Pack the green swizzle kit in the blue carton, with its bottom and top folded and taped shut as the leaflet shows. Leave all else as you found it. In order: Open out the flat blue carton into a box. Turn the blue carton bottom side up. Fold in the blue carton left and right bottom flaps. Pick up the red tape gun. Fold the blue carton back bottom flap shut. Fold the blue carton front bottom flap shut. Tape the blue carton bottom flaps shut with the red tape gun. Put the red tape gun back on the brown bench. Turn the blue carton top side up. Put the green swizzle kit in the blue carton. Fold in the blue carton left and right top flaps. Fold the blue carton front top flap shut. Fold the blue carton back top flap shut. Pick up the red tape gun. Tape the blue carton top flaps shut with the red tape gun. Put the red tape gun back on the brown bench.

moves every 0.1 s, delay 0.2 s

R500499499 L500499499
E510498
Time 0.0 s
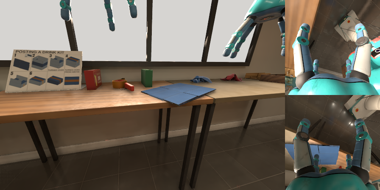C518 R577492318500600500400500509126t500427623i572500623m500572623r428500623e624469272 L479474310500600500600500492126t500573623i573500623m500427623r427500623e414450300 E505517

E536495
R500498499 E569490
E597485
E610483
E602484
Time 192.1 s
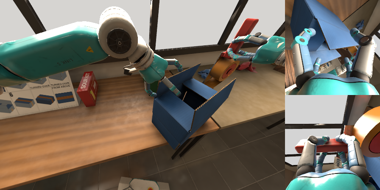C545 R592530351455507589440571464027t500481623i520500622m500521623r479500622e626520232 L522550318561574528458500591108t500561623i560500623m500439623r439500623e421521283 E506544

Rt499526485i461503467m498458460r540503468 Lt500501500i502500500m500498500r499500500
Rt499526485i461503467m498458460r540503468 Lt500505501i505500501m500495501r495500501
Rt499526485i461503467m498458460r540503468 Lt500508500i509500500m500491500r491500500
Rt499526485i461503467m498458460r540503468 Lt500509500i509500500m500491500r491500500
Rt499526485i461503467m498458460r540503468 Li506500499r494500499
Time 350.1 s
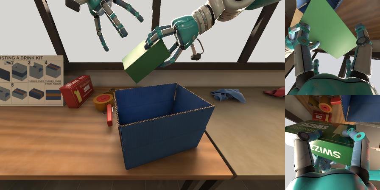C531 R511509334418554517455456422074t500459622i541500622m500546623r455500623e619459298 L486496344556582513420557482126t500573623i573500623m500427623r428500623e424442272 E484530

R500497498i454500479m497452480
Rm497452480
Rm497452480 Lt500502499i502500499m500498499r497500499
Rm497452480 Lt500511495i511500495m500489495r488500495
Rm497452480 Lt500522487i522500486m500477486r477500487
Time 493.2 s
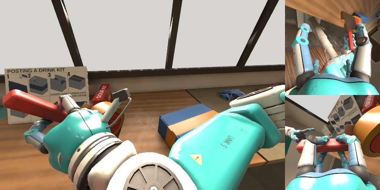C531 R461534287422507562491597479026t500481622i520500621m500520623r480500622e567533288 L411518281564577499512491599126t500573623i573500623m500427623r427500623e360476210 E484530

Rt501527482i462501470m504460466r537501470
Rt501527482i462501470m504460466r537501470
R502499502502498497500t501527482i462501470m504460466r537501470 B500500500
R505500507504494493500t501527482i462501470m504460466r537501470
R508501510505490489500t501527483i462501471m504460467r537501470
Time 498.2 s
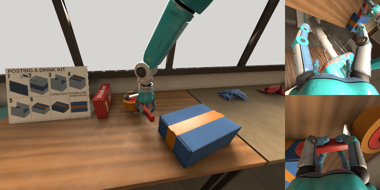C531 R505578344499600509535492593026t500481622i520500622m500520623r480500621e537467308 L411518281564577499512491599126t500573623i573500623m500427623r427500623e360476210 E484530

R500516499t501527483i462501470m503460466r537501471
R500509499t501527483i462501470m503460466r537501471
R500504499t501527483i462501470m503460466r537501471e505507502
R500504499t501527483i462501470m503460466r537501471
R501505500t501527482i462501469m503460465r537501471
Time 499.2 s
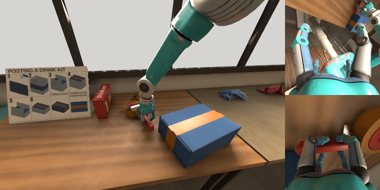C531 R505591345496599512534490593026t500480622i520500622m500520622r480500622e540480309 L411518281564577499512491599126t500573623i573500623m500427623r427500623e360476210 E484530

Ri462501470m503460466r537501471
Ri462501470m503460466r537501471
Ri462501470m503460466r537501471
R501499499499500499500t500516492i476501487m502474485r523501487
Rt500502499i497500499m500497499r503500499
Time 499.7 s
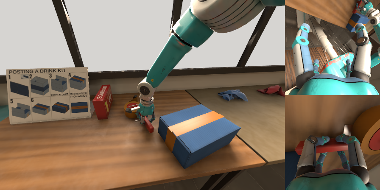C531 R505594345495599513534489593026t500480622i520500622m500520622r480500622e540482309 L411519281564577499512491599126t500573623i573500623m500427623r427500623e360477210 E484530

R500498499499500500500t500499500i501500500m500501500r499500500
Rt500498500i502500500m500502500r498500500
Rt500497500i503500500m500503500r497500500
Rt500493500i507500500m500507500r493500500
Rt500488500i512500500m500512499r488500500
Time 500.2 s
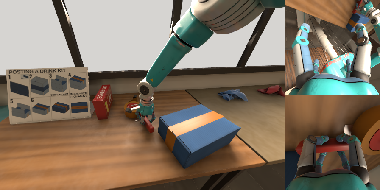C531 R505594345495599512535490593031t500478623i522500622m500523623r477500622e541483309 L411519281564577499512491599126t500573623i573500623m500427623r427500623e360477210 E484530

Rm500512499r488500500
R501498499t500495500i506500501m500506500r494500501
Rr499500501
Rm500499501
hold
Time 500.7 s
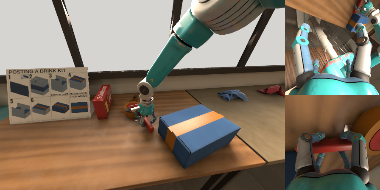C531 R505594345495599512534490593055t500466623i533500623m500535622r465500622e541483309 L411519281564577499512491599126t500573623i573500623m500427623r427500623e360477210 E484530

R500496500
R500493500
R500488499e504491503
R500482499
R500476500e510482506
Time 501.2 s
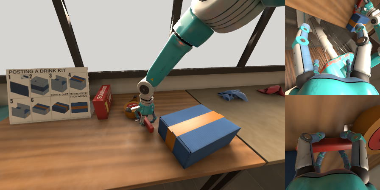C531 R505593345495599512534490593054t500466623i534500623m500534623r466500623e541482309 L411519281564577499512491599126t500573623i573500623m500427623r427500623e360477210 E484530

R500471500e514479507
R500468500e516479507
R500467500e517479506
R500472499
R500485498
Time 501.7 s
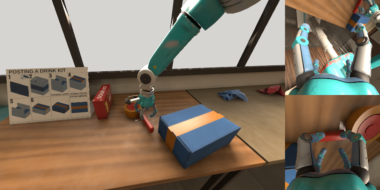C531 R505582345495599512534490593054t500466623i534500623m500534623r466500623e546472312 L411519281564577499512491599126t500573623i573500623m500427623r427500623e360477210 E484530

hold
Re503503501
hold
hold
R500497500
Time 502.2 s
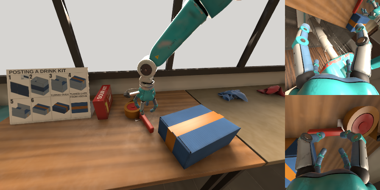C531 R505574345496599512534490593054t500466623i534500623m500534623r466500623e550467313 L411519281564577499512491599126t500573623i573500623m500427623r427500623e360477210 E484530

hold
R500497499t500497500i503500500m500504500r496500500
R501485497t500488500i512500500m500512500r488500500e507492502
R501471495t500480500i520500500m500520500r480500500
R502464493t500475500i525500500m500525500r475500500
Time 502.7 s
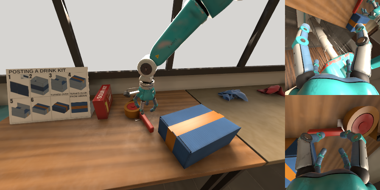C531 R505573345495599512534490593055t500465623i534500623m500534623r466500623e550467313 L411519281564577499512491599126t500573623i573500623m500427623r427500623e360477210 E484530

R504464491t500474500i527500499m500527499r473500499
R508466491t500481500i521500499m500521499r479500499
R512468490
R515469489t500496500
R517470488
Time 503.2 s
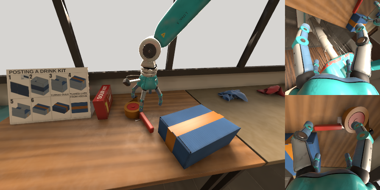C531 R506559342495599512534490593117t500434624i565500624m500564624r435500624e556454313 L411519281564577499512491599126t500573623i573500623m500427623r427500623e360477210 E484530

R521472487
R524475487e532482495
R526476486
R527477486
R526477486e534487491
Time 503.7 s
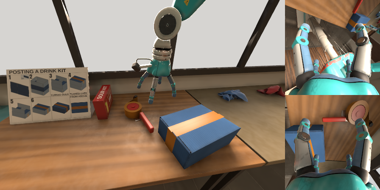C531 R515544336495599512534490593126t500427623i573500623m500573623r427500623e568440310 L411519281564577499512491599126t500573623i573500623m500427623r427500623e360477210 E484530

R524478486e536492492
R516485491
R506494496
hold
L499499499
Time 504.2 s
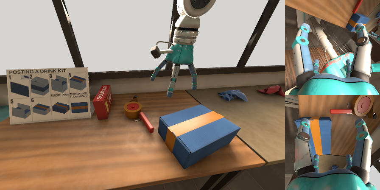C531 R529533329495599512535490593126t500427623i573500623m500573623r427500623e584433306 L411519281564577499512491599126t500573623i573500623m500427623r427500623e359477211 E484530

hold
R501498499
R501498499
R501498499
hold
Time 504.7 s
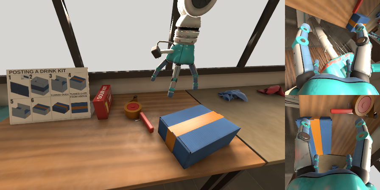C531 R529533329495599512534490593126t500427623i573500623m500573623r427500623e585433306 L411519280564577499512491599126t500573623i573500623m500427623r427500623e360477210 E484530

hold
hold
hold
hold
hold
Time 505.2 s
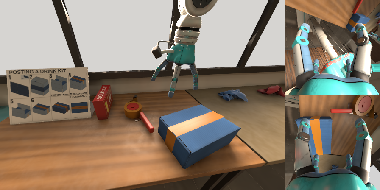C531 R529533329495599512534490593126t500427623i573500623m500573623r427500623e585433306 L411519280564577499512491599126t500573623i573500623m500427623r427500623e360477210 E484530

hold
hold
hold
hold
hold
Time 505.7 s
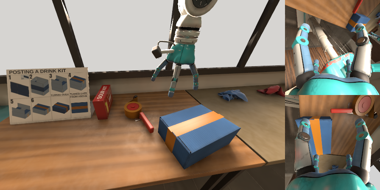C531 R529533329495599512534490593126t500427623i573500623m500573623r427500623e585433306 L411519280564577499512491599126t500573623i573500623m500427623r427500623e360477210 E484530

hold
hold
hold
hold
hold
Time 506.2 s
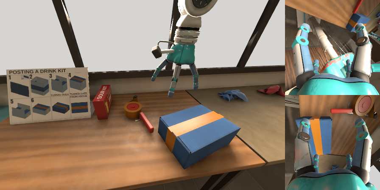C531 R529533329495599512534490593126t500427623i573500623m500573623r427500623e585433306 L411519280564577499512491599126t500573623i573500623m500427623r427500623e360477210 E484530

hold
hold
hold
hold
hold
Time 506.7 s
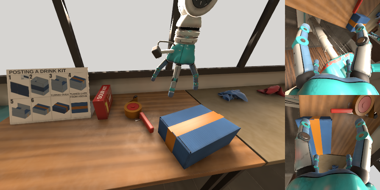C531 R529533329495599512534490593126t500427623i573500623m500573623r427500623e585433306 L411519280564577499512491599126t500573623i573500623m500427623r427500623e360477210 E484530

done
